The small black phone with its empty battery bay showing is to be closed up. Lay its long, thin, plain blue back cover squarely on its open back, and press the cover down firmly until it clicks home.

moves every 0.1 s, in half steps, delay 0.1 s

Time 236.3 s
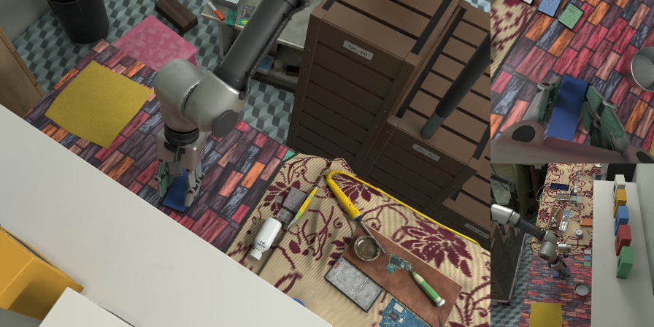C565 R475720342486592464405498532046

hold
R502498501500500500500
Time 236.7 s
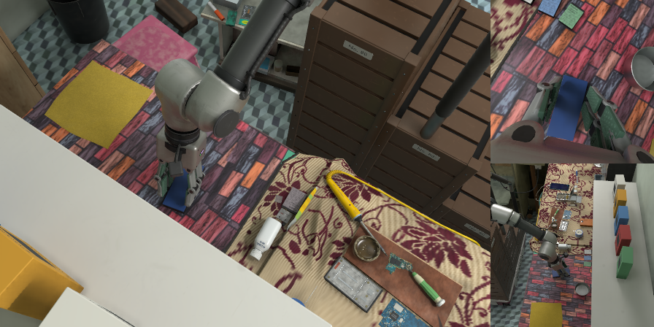C565 R475720342486592464405498532053

hold
R503478503500500500540
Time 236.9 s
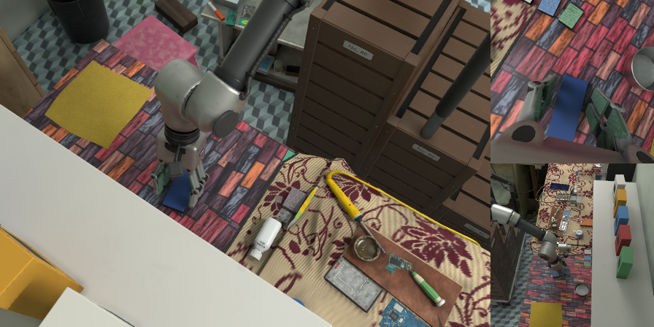C565 R475720342485592464405498532063

R504442508500500500540
R507414519500500500537
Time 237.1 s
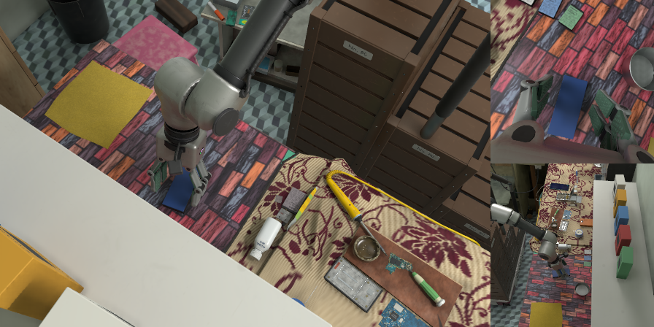C565 R476717342486592464405498532086

R511408533
R511430533
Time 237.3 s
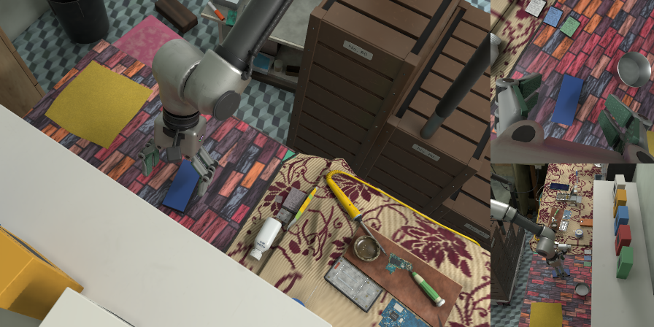C565 R476708345485592464405498532104

R507464517
hold
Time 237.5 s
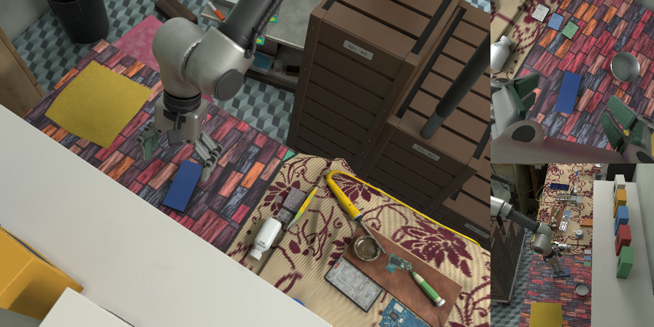C565 R477701348485592464405498532112

hold
R502496501
